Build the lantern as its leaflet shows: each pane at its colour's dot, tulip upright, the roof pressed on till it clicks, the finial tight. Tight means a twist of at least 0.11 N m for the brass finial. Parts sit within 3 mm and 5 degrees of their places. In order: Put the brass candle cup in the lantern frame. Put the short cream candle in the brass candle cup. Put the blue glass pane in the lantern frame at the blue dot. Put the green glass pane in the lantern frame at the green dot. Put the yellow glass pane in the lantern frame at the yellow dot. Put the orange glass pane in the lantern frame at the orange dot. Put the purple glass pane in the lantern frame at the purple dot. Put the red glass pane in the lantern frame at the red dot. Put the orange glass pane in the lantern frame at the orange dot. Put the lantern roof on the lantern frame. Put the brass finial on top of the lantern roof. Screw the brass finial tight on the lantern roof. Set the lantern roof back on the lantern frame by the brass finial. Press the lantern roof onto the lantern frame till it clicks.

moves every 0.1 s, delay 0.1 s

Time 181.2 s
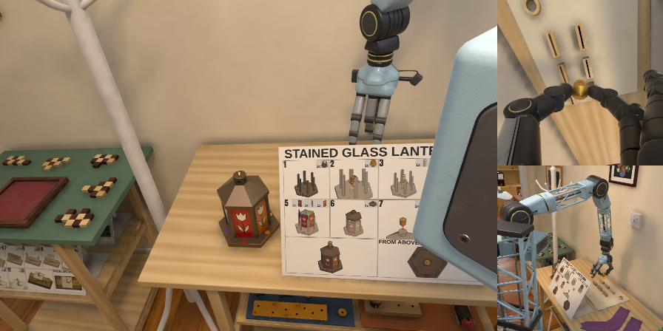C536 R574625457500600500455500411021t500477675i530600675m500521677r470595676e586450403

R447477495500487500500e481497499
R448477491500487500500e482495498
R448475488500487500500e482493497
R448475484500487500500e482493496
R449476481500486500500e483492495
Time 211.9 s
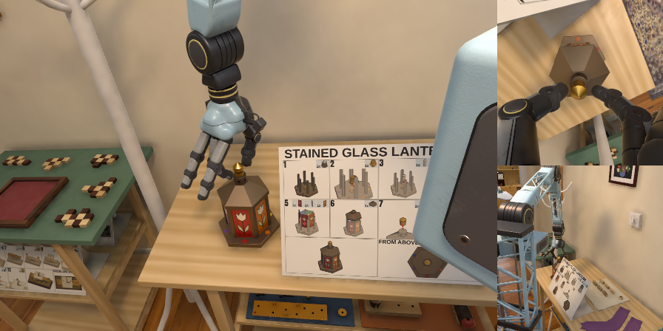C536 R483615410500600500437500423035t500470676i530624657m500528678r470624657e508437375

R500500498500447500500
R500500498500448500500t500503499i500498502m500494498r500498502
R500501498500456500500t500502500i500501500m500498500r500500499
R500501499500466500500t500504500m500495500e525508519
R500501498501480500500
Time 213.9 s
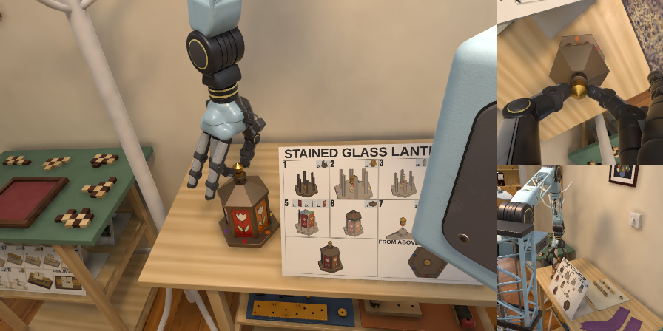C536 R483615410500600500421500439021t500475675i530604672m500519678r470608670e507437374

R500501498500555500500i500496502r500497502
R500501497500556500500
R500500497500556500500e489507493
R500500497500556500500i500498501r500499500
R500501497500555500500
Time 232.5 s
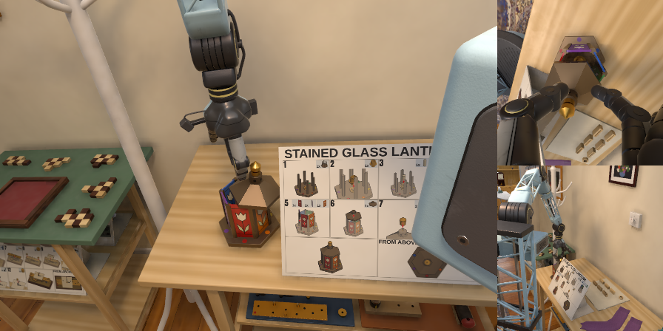C536 R483615411500600500462500593032t500471676i530624657m500526678r470625657e488440358

R499500498500476500500t500505500m500496500r500501499
R500501499500489500500t500505500
Rt500505500m500495500
Rt500505500m500496500
Rt500505500m500496500
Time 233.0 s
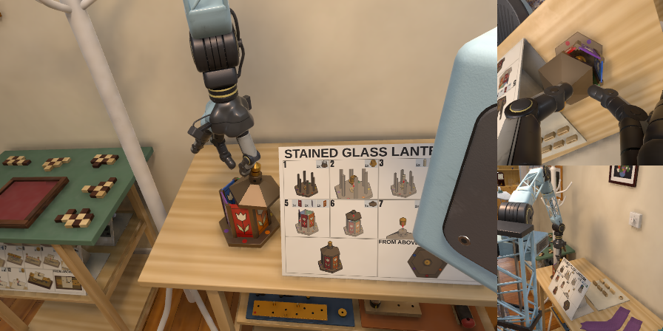C536 R483615411500600500430500572021t500477676i530624658m500521678r470622659e492439362

Rt500505500m500496500
Rt500505500m500496500
Rt500505500m500496500
R500500498500507500500t500505500m500496500
R500500498500517500500t500505500m500496500
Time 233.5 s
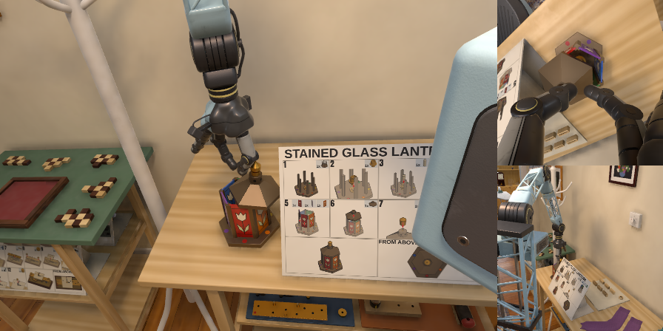C536 R483615411500600500431500572008t500484676i530624658m500515678r470623659e492439362

R500500498500524500500t500505500m500496500
R499501498500526500500t500504500m500496500e496509500
R500501499500527500500m500495500
R500501499500527500500t500502499m500498499
R500500499501528500500t500508497i500498501m500489495r500499500
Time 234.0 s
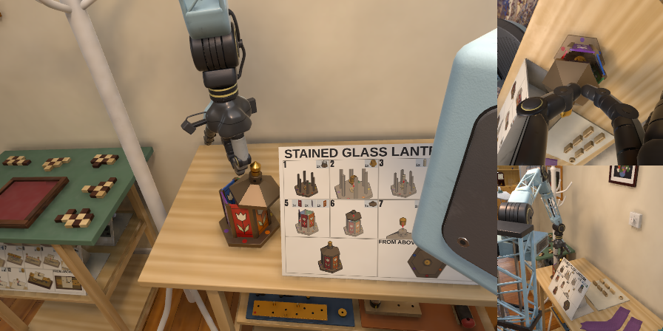C536 R483615410500600499463500593000t500490676i530624658m500511678r470623659e488440358

R500500498501527500500t500513494i500495505m500481491r500496503
R499500498500527500500t500516492i500492507m500477488r500493506e494510498
R499501498500527500500t500515493i500492506r500494505
R499501499500527500500i500492506m500478489r500495504
R500501498500527500500i500492505r500495503
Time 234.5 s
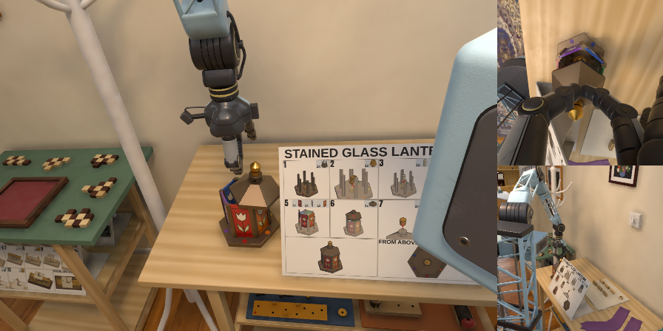C536 R483615411500600500512500599000t500492675i530616665m500509677r470614666e483443353

R501500498501527500500i500493505r500496503
R501500498501527500500i500493504
R500500498500527500500i500494504r500501499e494513498
R500501498500528500500i500497502
R500501498500528500500i500497501
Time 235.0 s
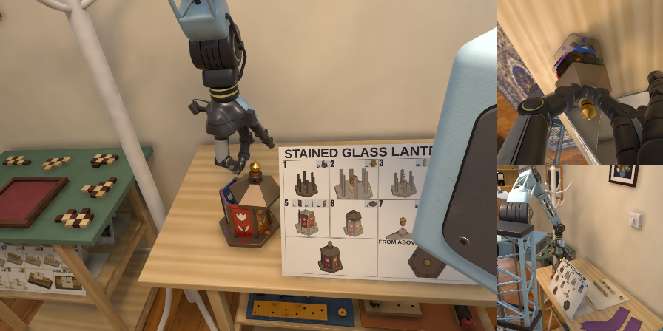C536 R484615410500600500557500582000t500492675i530605672m500509677r470607671e479445348

R500501499500527500500i500499500
R500501499500526500500
R500500499501525500500i500496502
R499500498501518500500
hold
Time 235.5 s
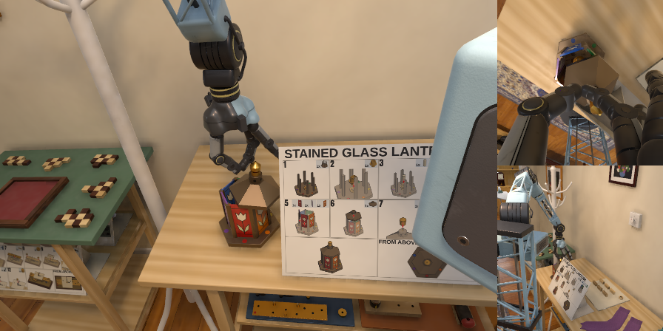C536 R484615411500600500589500546000t500492675i530602673m500509677r470603674e475448344

Ri500497501
hold
Ri500498501
Rt500513494i500499500m500479490
Rt500503497i500509495m500491495r500509494
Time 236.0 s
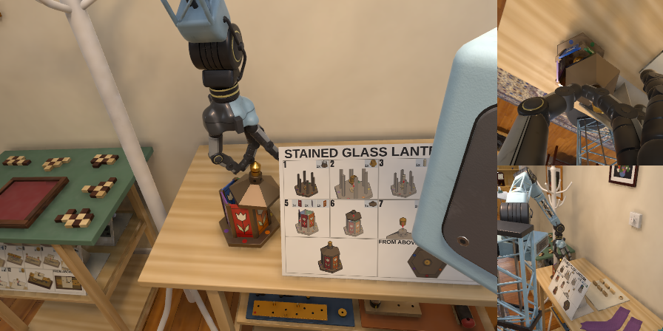C536 R483615410500600500592500540000t500492675i530596676m500509677r470603674e474449343

R500500499t500487500i500522487m500508499r500517488
Rt500483500i500522486m500518501r500523482
Rt500481501i500516489m500518502r500517486
Rt500486501r500509492
Ri500509492
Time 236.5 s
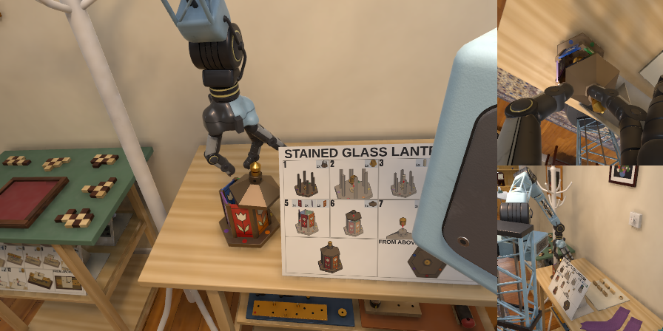C536 R484615411500600500591500540026t500475676i530618663m500525678r470621661e475448343

Ri500505496m500502500r500505496
Ri500504496
Ri500502498
Rr500501499
hold
R500500498500497500500
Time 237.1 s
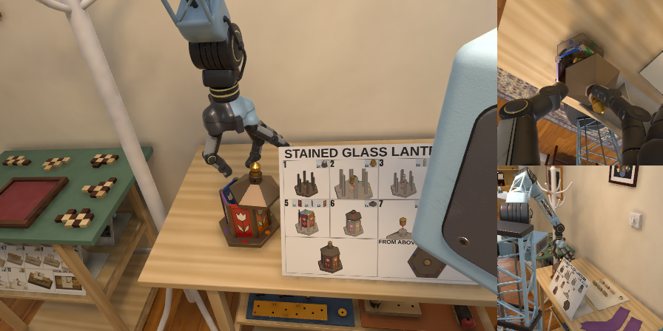C536 R484615411500600500591500540035t500470676i530624657m500528678r470625657e475448343

R499500498500487500500e505505512
R499500499500475500500
R499501499500462500500
R500501499500454500500
R500500499500451500500
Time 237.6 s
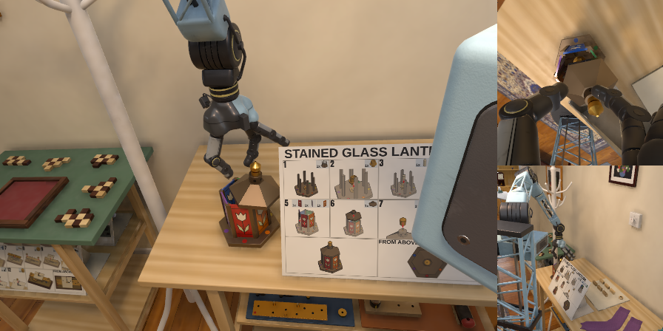C536 R483615411500600500574500567035t500470676i530625657m500528678r470625657e476447345

R499500499500451500500e520495526
R498500499500449500500
R499501498500448500500t500502500m500498500
R499500498500448500500t500503499m500496499r500499501
R500500498500449500500t500501500m500499500r500499500
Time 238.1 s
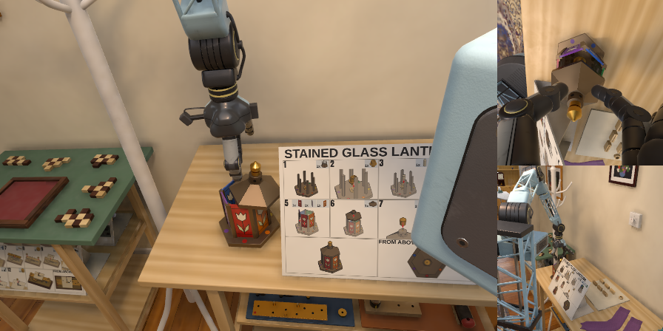C536 R483615411500600500493500600035t500470676i530625657m500527678r470625657e485442355

R499500498500457500500t500504500m500496500r500499500e520499523
R500501498500466500500t500505500m500495500r500501499
R499501498500480500500t500505500
Rt500505500m500495500
R499500498t500505500m500495500
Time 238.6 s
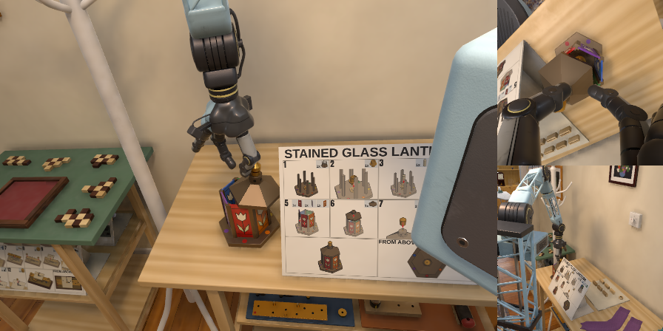C536 R483615411500600500431500573023t500475676i530625657m500521678r470625656e492439361

Rt500505500m500495500
R499500498500500500500t500505500m500495500
Rt500505500m500495500
Rt500505500m500495500
R500501498500504500500t500505500m500495500
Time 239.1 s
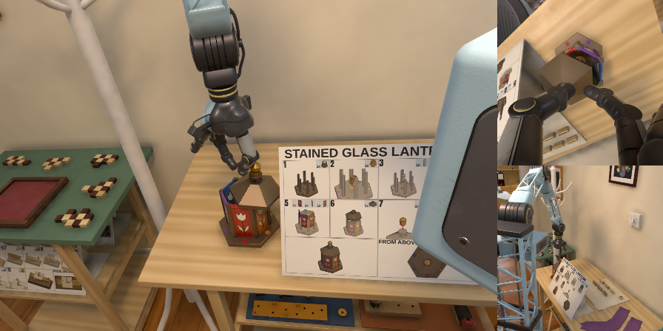C536 R483615411500600500431500572010t500482676i530625657m500515678r470625656e492439361

R500501498500513500500t500505500m500495500
R500500498500521500500t500505500m500495500
R500500498500526500500t500505500
R500500498500527500500t500503499i500499501m500494498r500499501
R500501498500528500500t500509496i500494505m500485493r500493506
